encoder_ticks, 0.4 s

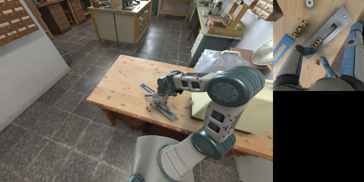R joints 54 -94 15 122 0 43 -105, 408 77 69, 0 0 -100, -83 57 0, 26, tips 0 -23 157, 120 0 142, 0 22 157, -118 0 143. Torso joints 540. Camera 14 175 725, 60 10 -79, 17 -99 0
2658,981,2221,3432,2046,2536,849,26,0,-23,157,120,0,142,0,22,157,-118,0,143,540

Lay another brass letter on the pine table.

2697,1009,2207,3458,2049,2527,782,27,0,-23,157,123,0,138,0,23,157,-124,0,138,540
